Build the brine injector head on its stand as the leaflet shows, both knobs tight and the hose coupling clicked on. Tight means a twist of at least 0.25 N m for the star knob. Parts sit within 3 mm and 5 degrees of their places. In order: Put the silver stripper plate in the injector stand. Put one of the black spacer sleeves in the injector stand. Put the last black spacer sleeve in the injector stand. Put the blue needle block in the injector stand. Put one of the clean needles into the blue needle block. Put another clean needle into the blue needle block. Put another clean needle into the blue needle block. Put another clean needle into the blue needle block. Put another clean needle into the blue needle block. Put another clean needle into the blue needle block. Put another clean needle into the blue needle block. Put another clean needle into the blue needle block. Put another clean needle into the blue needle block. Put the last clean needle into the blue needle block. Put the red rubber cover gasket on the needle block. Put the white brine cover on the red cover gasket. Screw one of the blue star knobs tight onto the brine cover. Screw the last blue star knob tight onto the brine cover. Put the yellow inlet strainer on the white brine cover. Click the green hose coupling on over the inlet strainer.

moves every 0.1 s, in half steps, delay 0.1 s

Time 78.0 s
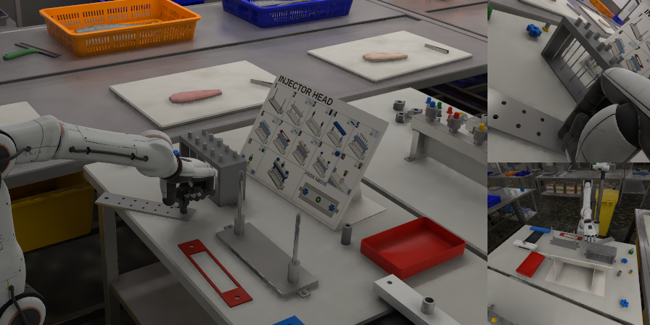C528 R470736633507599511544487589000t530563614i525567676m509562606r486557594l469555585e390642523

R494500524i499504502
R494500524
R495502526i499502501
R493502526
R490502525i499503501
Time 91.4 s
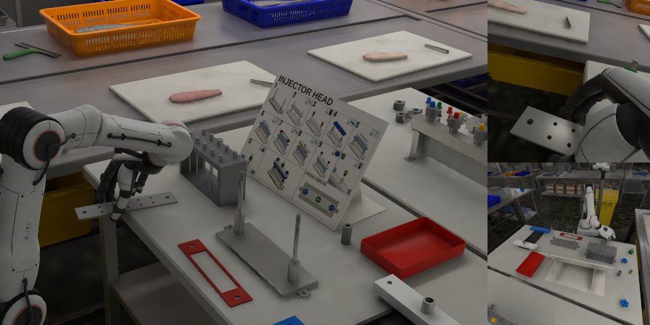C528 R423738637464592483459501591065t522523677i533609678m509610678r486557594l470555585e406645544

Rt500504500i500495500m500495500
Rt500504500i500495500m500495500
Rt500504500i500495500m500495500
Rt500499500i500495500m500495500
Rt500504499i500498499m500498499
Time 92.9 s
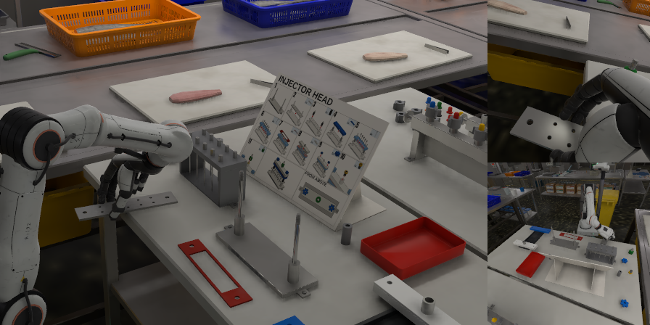C528 R423738637464592483459500591050t522530676i534601678m509601678r486558584l470558576e406645544

R499496498r499501497l500501497
R499494498
R499490498r500502498l500501498
R501488497
R501488497
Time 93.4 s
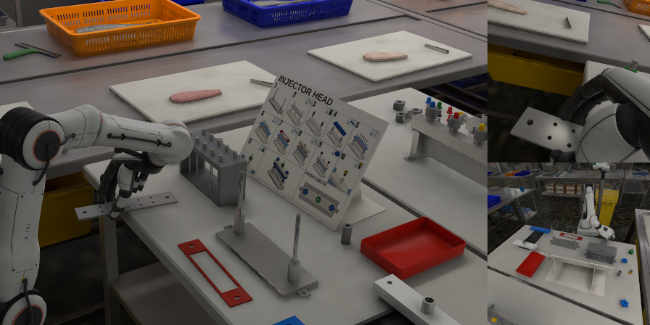C528 R423738637463592483459500591049t521530676i534599677m508601678r486559580l469559573e406645543

R501492497i499493498m500484494r500502499
R500490500
hold
hold
hold
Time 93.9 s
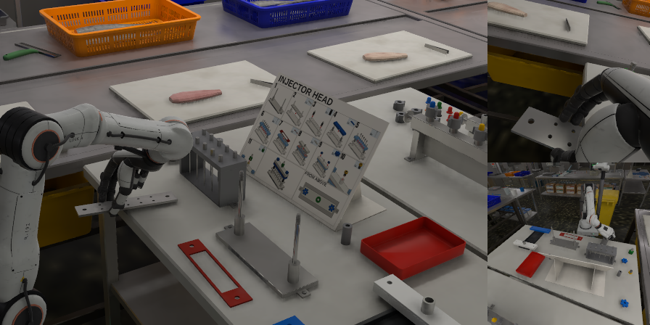C528 R423736637464592483459501591046t522532676i533596677m509603678r486561579l469559572e405645543

hold
R499496498503500501500
R500498496505500502500
R500500496508500503500
R500502496510500503500
R501502497510500503500
R502502495
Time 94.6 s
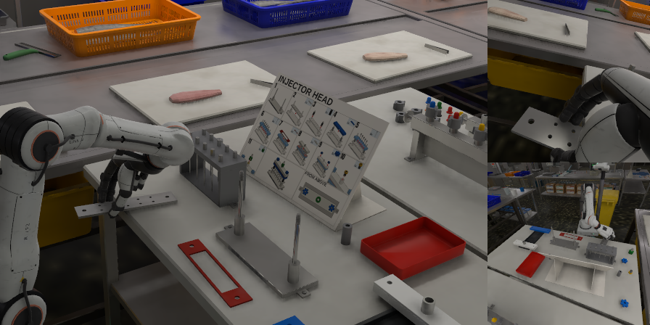C528 R423737637461591488459495591046t522532676i533596677m509603678r486561579l469559572e405645542

R501500497503500501500
hold
hold
Rt501520496i499495499m500487496
Rt500507499i500498500m500495499
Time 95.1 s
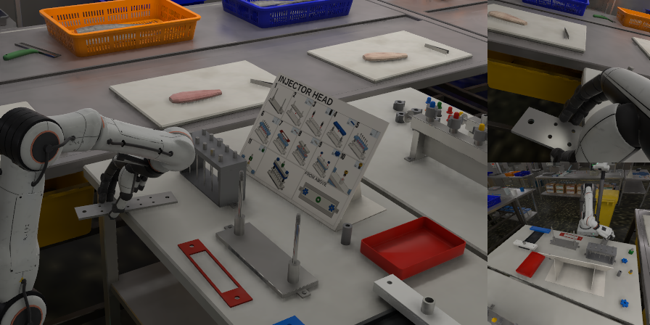C528 R423738637460591491459491591046t522532676i534596677m509603678r486561579l469559572e406645542

Rt500499500i500501500m500501500
Rt500499500i500502500m500501500
Rt500499500i500503500m500502500
Rt500498500i500503500m500502500
Rt500495500i500508501m500505500r500499502l500499502
Rt500488500i500515501m500510499
Rt500490500m500508499r500497508l500499506
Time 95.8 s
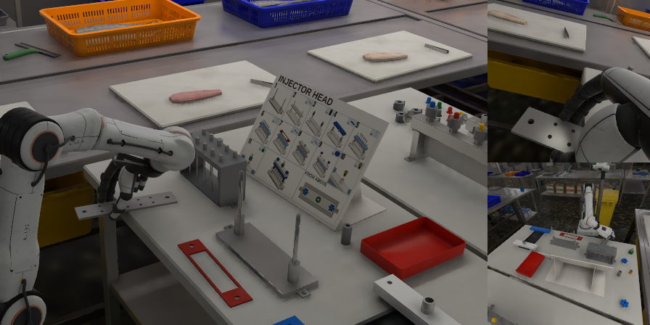C528 R423738637460591491459492591055t522528676i534600677m509607679r486561580l469559572e406645542

Rt500494500r500498505l502496506
Ri500503500r500496506l501498508
Rr500499507
Rl500501504
Rr500501505l501500503
